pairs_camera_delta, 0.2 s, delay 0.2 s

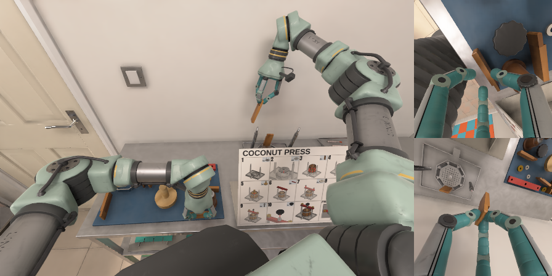R 220 -156 621, -15 80 58, -97 -22 5, 3, tips 0 -13 147, 6 4 146, -7 5 145. L -26 264 546, 0 75 67, -7 -66 74, 29, tips 0 23 146, 19 -11 146, -20 -11 146. Base. Head -24 41. Camera 632, 0 -75 -66

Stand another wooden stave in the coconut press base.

R: position x=+64 y=+21 z=+54 rotation rx=+0.9 ry=+32.1 rz=+13.0 grip=-3 thumb thumb_x=+1 thumb_y=+13 thumb_z=-6 index index_x=-5 index_y=-10 index_z=-5 middle middle_x=+6 middle_y=-8 middle_z=-4 | L: position x=+1 y=+0 z=+0 grip=+1 thumb thumb_x=+0 thumb_y=+0 thumb_z=+0 index index_x=+0 index_y=+0 index_z=+0 middle middle_x=+0 middle_y=+0 middle_z=+0 | base forward=+0 left=+0 turn_left=+0.0
